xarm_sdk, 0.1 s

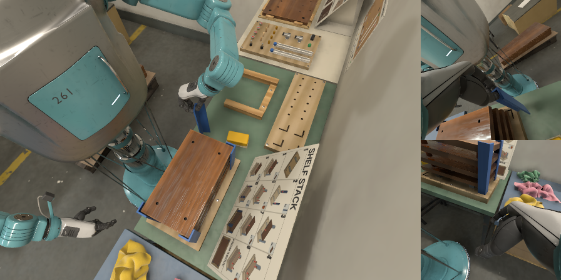R 217 -251 54, -20 46 -87, 98 13 -15, 49, tips 15 4 124, 15 92 126, 6 43 72. L 296 202 226, 0 -1 -100, 90 44 -1, 1, tips 15 -38 124, 21 -54 126, 4 -53 125. Base. Camera 615 -79 808, -31 33 -89, 80 59 -6
right.set_servo_cartesian([216.8, -250.8, 53.9, -169.9, -28.4, 92.7])
right.set_gripper_position(432)
right.move_thumb(15.3, 3.8, 124.4)
right.move_index(15.1, 91.8, 125.8)
right.move_middle(6.4, 43.5, 71.9)
left.set_servo_cartesian([296.3, 201.8, 226.4, -179.6, 0.7, 116.0])
left.set_gripper_position(6)
left.move_thumb(15.4, -38.2, 123.8)
left.move_index(20.9, -54.1, 125.8)
left.move_middle(4.1, -53.5, 125.2)
base.move(0.0, 0.0, 0.0)

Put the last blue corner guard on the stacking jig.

right.set_servo_cartesian([216.7, -250.8, 54.0, -169.9, -28.4, 92.7])
right.set_gripper_position(429)
right.move_thumb(15.4, 3.5, 124.4)
right.move_index(15.1, 91.7, 125.8)
right.move_middle(6.4, 43.5, 71.8)
left.set_servo_cartesian([288.2, 185.4, 223.4, -179.2, 1.0, 106.5])
left.set_gripper_position(0)
left.move_thumb(15.5, -46.7, 121.0)
left.move_index(20.5, -48.9, 124.0)
left.move_middle(4.5, -50.1, 123.9)
